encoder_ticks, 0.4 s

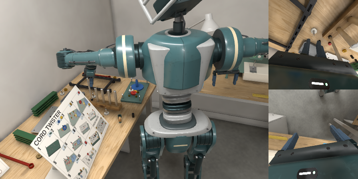R joints 68 88 -94 135 -110 72 -130, 273 -332 149, 0 0 -100, 0 100 0, 110. L joints 70 69 -92 85 75 -72 111, 445 480 108, 0 17 -99, -100 -1 0, 22. Torso joints 483. Base. Camera -817 171 869, 84 2 -55, -3 -100 -7
2818,3051,977,3587,797,2869,572,110,2844,2832,1004,3017,2897,1229,3311,22,483,0,0,2048

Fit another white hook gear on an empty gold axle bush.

2818,3051,977,3587,797,2869,572,110,2800,2805,996,2972,2887,1282,3310,22,483,0,0,2048
